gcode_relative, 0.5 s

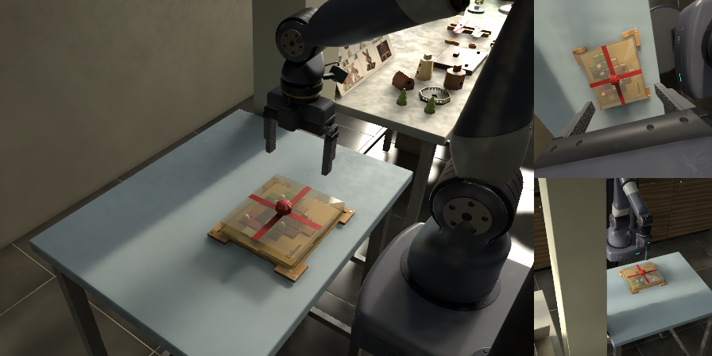R 361 20 184, 0 0 -100, -100 1 0, 110. Base. Camera 2 622 660, 46 -65 -60, -81 -58 0

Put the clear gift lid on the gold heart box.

G91 G1 X-2.4 Y-0.7 Z6.9
